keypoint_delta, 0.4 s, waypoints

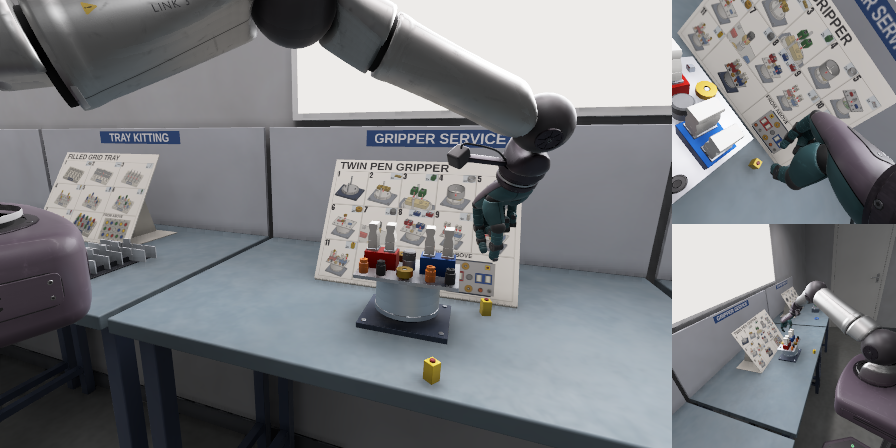R 270 184 597, 7 100 -1, -1 1 100, 14, tips 15 26 125, 15 67 125, 7 44 74, -10 40 66, -22 39 60. Base. Camera 311, 0 23 97, 100 -1 0

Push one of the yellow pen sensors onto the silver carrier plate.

R515582501482500497489500506t500500500i500500500m500500500r500500500l500500500 B500500500
